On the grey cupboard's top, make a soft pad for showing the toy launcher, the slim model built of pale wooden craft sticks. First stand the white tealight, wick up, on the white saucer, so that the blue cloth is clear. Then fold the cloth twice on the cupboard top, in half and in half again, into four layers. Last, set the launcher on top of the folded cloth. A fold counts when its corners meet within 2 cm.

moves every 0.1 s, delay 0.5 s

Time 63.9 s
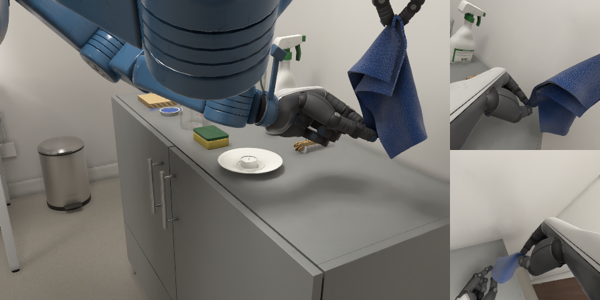C522 R564515427506599510594498465000t520555675i524578676m509564589r486561580l469559572e491507339 L563571440587538470467500406000t521445678i523422679m509439606r486443594l469445585e425543511

Lm500500495r500500496l501499496
Lm500500495r500500496l501499496
Li503517494r500500496
Lm500500496r500499496l500499497
Lm500500496r500499496l500499497
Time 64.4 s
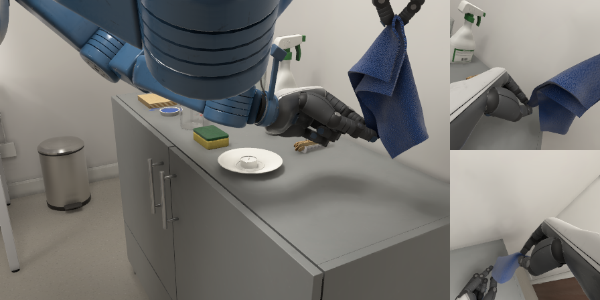C522 R564515427506599510594498465000t520555675i524578676m509564589r486561580l469559572e491507339 L563571440587538470467500406000t522446678i524425679m509439602r486443591l470444582e425543511

Lm500500496r499499496l500499497
Lm500499496r499499497l500499497
Lr499499497
Lm500498498r500498498l500499498
Lm500498498
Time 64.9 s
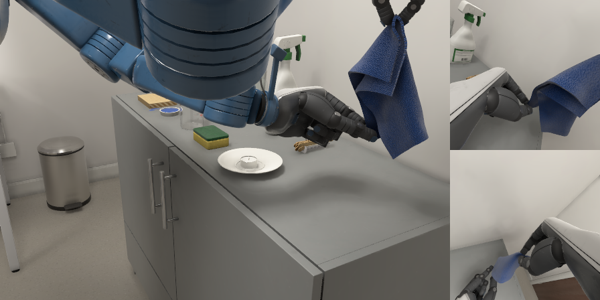C522 R564515427506599510594498465000t520555675i524578676m509564589r486561580l469559572e491507339 L563571440587538469467500406000t522445678i524424679m509439594r486442584l470442576e425543511

Lr500498499
L499497501
hold
hold
L498499500
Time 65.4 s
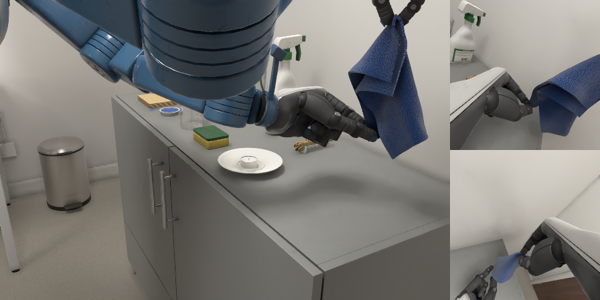C522 R564515427506599510594498465000t520555675i524578676m509564589r486561580l469559572e491507339 L563571440587538469467500406000t522445678i524424679m509437590r486441580l469441572e425543511

hold
hold
hold
hold
hold
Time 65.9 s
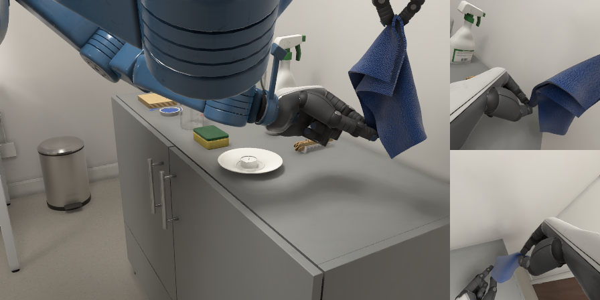C522 R564515427506599510594498465000t520555675i524578676m509564589r486561580l469559572e491507339 L563570440587538469467500406000t522445678i524424679m509436589r486440579l469440572e425543512

hold
hold
hold
hold
hold
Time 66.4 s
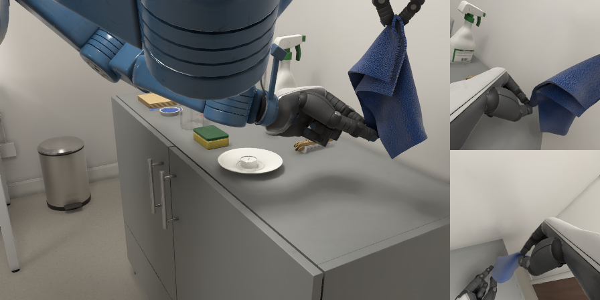C522 R564515427506599510594498465000t520555675i524578676m509564589r486561580l469559572e491507339 L563571440587538470467500406000t522445678i524424679m509436589r486440579l469440572e425543511

hold
R500501498501496500500 L496491506502503504500
R501504495503492500500 L492484510504507507500e509488530
R502505493504491499500 L491479514506510510500e514478542
R501505493504491499500 L490480513506510510500e514476539
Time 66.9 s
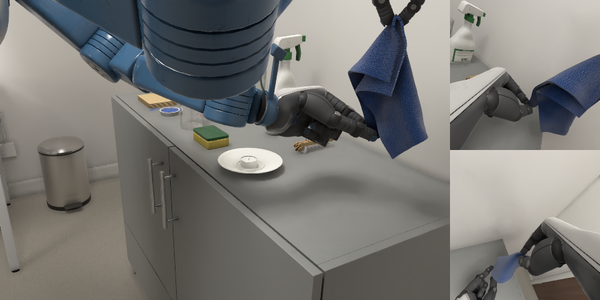C522 R564515427506599510594498465000t520555675i524578676m509564589r486561580l469559572e491507339 L563571440587538469467500406000t522445678i524424679m509436589r486440579l469440572e425543511

R501505494504490499500 L491480512506510511500e511478534
R502506493504490500500 L491481512506510511500e513474533
R502506493504490500500 L491480512507511511500e516466534
R502505493504491499500 L491480512507511511500e515464532
R501505494505491499500 L491480512506511511500e514462529
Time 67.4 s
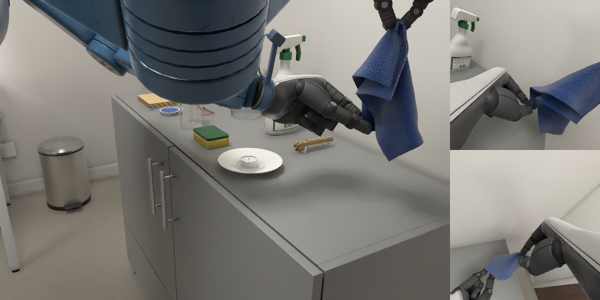C522 R565517425505599514597499474000t521555675i524578676m509564589r486561580l469559572e486506332 L560566443580548465459502409000t522445678i524424679m509436589r486440579l469440572e429537525

R501505494505491499500 L491480511506510511500e515458527
R502505493504490499500 L491480512506510511500e513459524
R502507493504490500500 L491480511506510511500e510466519
R503508492506491500500 L493479508507510510500e509470512
R502511491507491501500 L496477503508510509500e511471505
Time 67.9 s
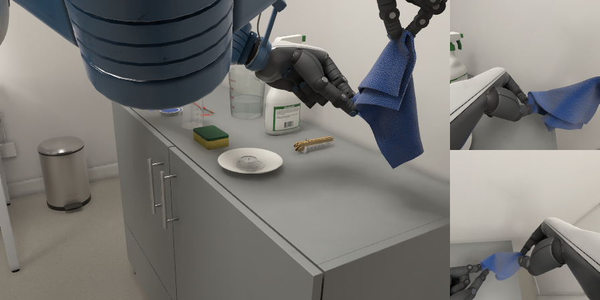C522 R567521422501598521600500493000t521555675i524578676m509564589r486561580l469559572e479504322 L555558449562566458443502418000t522445678i524424679m509436589r486440579l469440572e435523542

R503512489508491501500 L497476499508510508500e512472500
R503512489508490501500 L498476499508509507500e511472499
R503513489508490501500 L498477499508509507500e510471499
R503512490508490501500 L498477500508509507500e512463498
R502513491509491502500 L497477500508509507500e513456497
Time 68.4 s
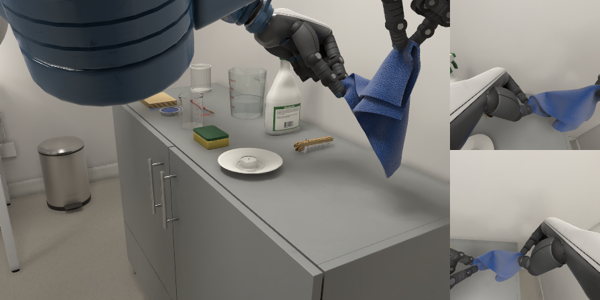C522 R568526419496596528599501510000t522555675i524578676m509564589r486561580l469559572e472501314 L551549454544580458430501428000t522445678i524424679m509436589r486440579l469440572e439506551

R503513491509491502500 L497477500508508506500e511459496
R502513490508491501500 L497477499508508507500e509469492
R502513491508491501500 L498477498508508507500e508476489
R499515494508493502500 L500477496507507506500e509476485
R496518499508496504500 L500478492507506504500
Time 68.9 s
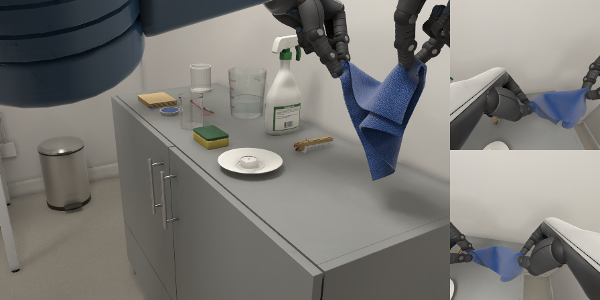C522 R570532415489592538596501526000t522555675i524578676m509564589r486561580l469559572e466501309 L550540453529588463421501439000t522445678i524424679m509436589r486440579l469440572e445490552

R494519503508497504500 L500479490507506504500
R494518503508497504500 L500479489507505503500
R493519503509497504500 L501479490507505503500
R494518502509498504500 L501478489507505503500
R493520503509497504500 L501478489506505503500
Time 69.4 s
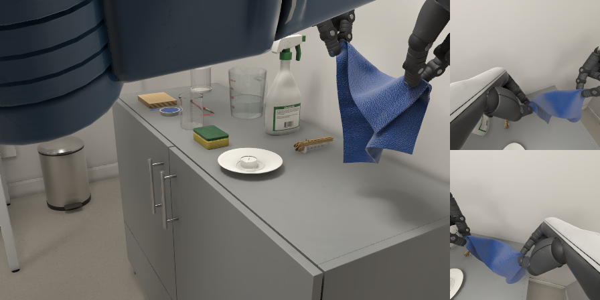C522 R571539412479585548592500540000t522555675i524578676m509564589r486561580l469559572e463508310 L549530452516595472414500450000t522445678i524424679m509436589r486440579l469440572e449475547

R494517503508497504500 L501480490506504503500
R495511503 L500487494504503502500
L499493498
R498498501
hold
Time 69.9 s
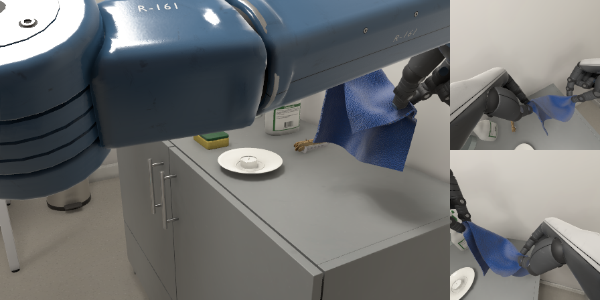C522 R568550414470574560589500545000t522555675i524578676m509564589r486561580l469559572e460519314 L550519447507598484409500459000t522445678i524424679m509436589r486440579l469440572e452466538

hold
hold
hold
hold
hold
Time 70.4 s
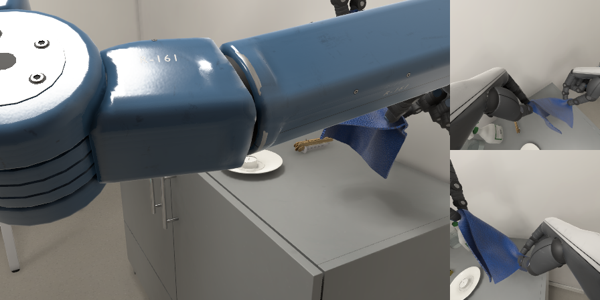C522 R567553415467571562589500547000t522555675i524578676m509564589r486561580l469559572e460523316 L550516445505599487408500461000t522445678i524424679m509436589r486440579l469440572e453463535

hold
hold
hold
hold
hold
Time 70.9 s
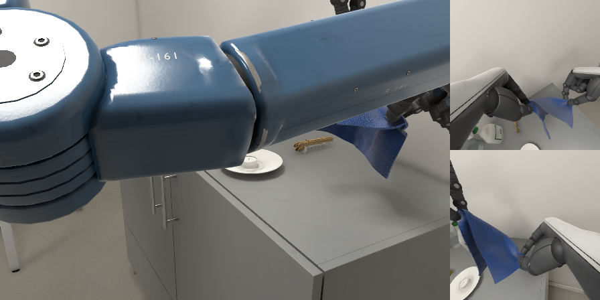C522 R567553415467571562589500547000t522555675i524578676m509564589r486561580l469559572e460522316 L551516445505599487408500461000t522445678i524424679m509436589r486440579l469440572e453463535

hold
hold
hold
hold
hold
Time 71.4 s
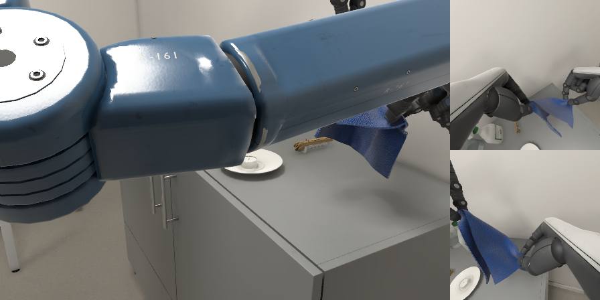C522 R567553415467571562589500547000t522555675i524578676m509564589r486561580l469559572e460522316 L551516445505599487408500461000t522445678i524424679m509436589r486440579l469440572e453463535

hold
hold
hold
hold
hold
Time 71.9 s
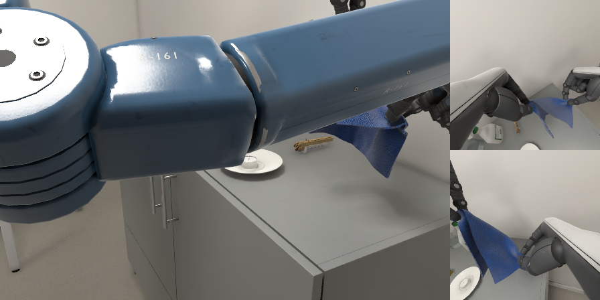C522 R567553415467571562589500547000t522555675i524578676m509564589r486561580l469559572e460522316 L551516445505599487408500461000t522445678i524424679m509436589r486440579l469440572e453463535

hold
hold
hold
hold
hold
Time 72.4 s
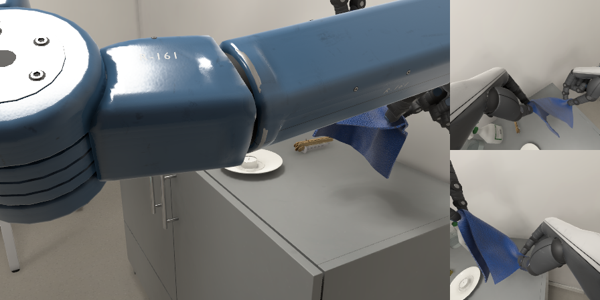C522 R567553415467571562589500547000t522555675i524578676m509564589r486561580l469559572e460522316 L551516445505599487408500461000t522445678i524424679m509436589r486440579l469440572e453463535

hold
hold
hold
hold
hold
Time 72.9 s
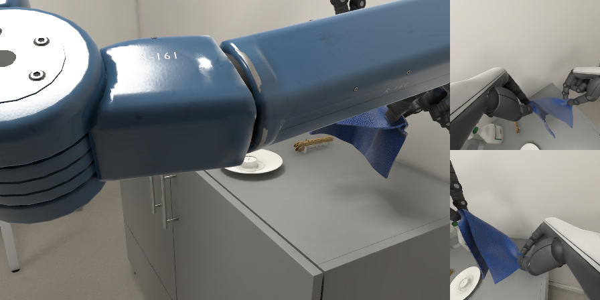C522 R567553415467571562589500547000t522555675i524578676m509564589r486561580l469559572e460522316 L551516445505599487408500461000t522445678i524424679m509436589r486440579l469440572e453463535

hold
hold
Rt500503499i500498499m500500503r500499502l501499502
Rt499493501i498507501m500498509r500497508l501498504
Rt499488502i498512502l501497510
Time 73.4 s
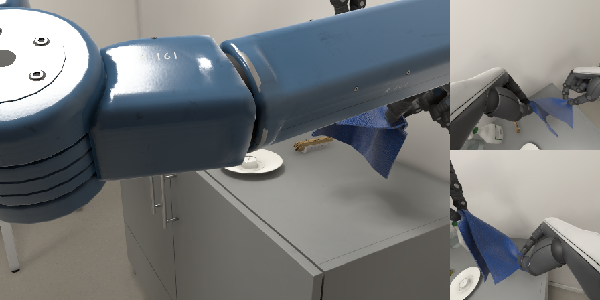C522 R567553415467571562589500547000t522555675i524578676m509564589r486561580l469559572e460522316 L551516445505599487408500461000t522445678i524424679m509436589r486440579l469440572e453463535

Rt499487502i498512502m499499511l501498506
Rt500493501i499506501r500500503l500499503
Rm500499505r500500503l500500503
Rm500500503
Rr500500503
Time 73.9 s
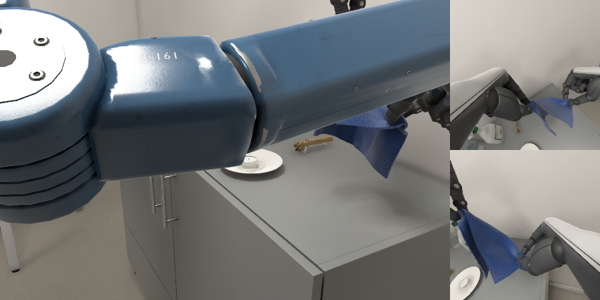C522 R567553415467571562589500547000t522551676i523582677m509563596r486559585l469557575e460522316 L551516445505599487408500461000t522445678i524424679m509436589r486440579l469440572e453463535

Rr500500503l501500502
Rr500499502
Rm499500500r500499502
Ri501500500
hold
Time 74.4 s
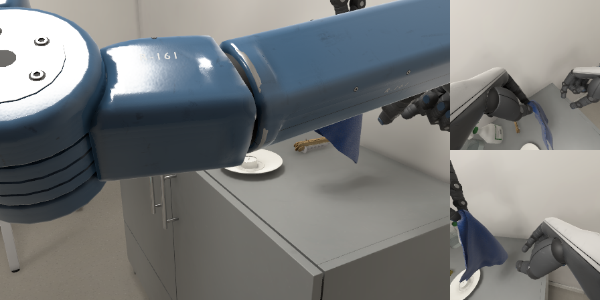C522 R567553415467571562589500547014t521542677i522591678m509562605r486558590l469556583e460522316 L551516445505599487408500461000t522445678i524424679m509436589r486440579l469440572e453463535

hold
hold
hold
hold
hold
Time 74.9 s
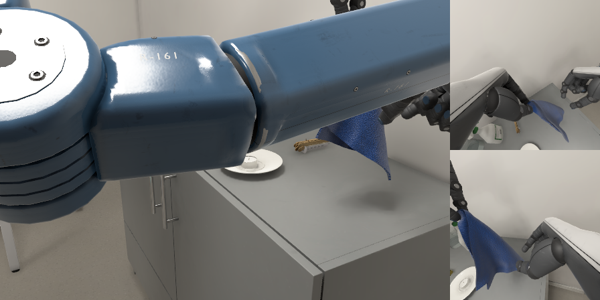C522 R567553415467571562589500547014t521541677i522591678m508562606r486557594l470556585e460522316 L551516445505599487408500461000t522445678i524424679m509436589r486440579l469440572e453463535

Rm499500500
R497499497501503500500t500498500i500502500
R495500491502509500500t500497500i500503500
R493501485502515501500m499500500e477495480
R491501482502517501500i500502500e472492476
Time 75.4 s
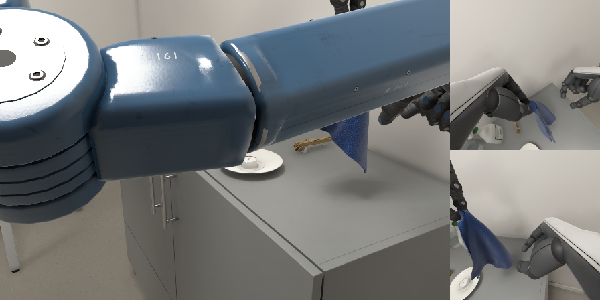C522 R567553415467571562589500547014t521541677i523591678m508562606r486557594l470556585e460522316 L551516445505599487408500461000t522445678i524424679m509436589r486440579l469440572e453463535

R491501482502517501500m499500500
R492502483502516501500i500501500m499500499
R494501488502513500500i501501500m498500499
Ri501501500
Ri501501500
